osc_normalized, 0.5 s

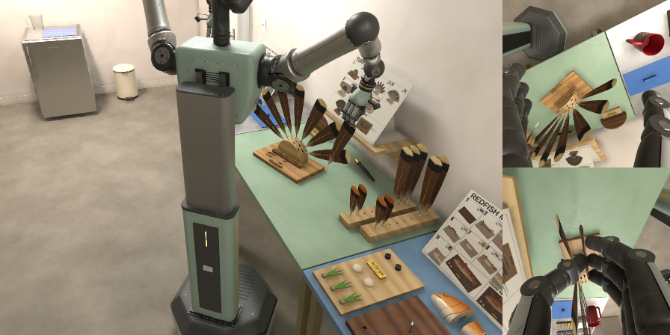R 223 -498 390, 1 21 -98, -78 61 12, 0, tips 0 -8 145, 23 8 146, 0 8 147, -23 8 146. L 479 199 563, 0 0 -100, 99 16 0, 126, tips 0 76 145, 23 -74 147, 0 -74 147, -23 -74 147. Base. Camera -1320 -554 1120, 80 25 -54, 31 -95 1

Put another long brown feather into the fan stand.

[0.145, 0.141, -0.196, 0.366, -0.296, 0.117, 1.00, 0.000, 0.000, 0.000, 0.000, 0.000, 0.000, 0.000, 0.000, 0.000, 0.000, 0.000, 0.000, 0.000, 0.000, 0.000, 0.000, 0.000, 0.000, -1.00, 0.000, 0.000, 0.000, 0.000, 0.000, 0.000, 0.000, 0.000, 0.000, 0.000, 0.000, 0.000, 0.000, 0.000, 0.000]
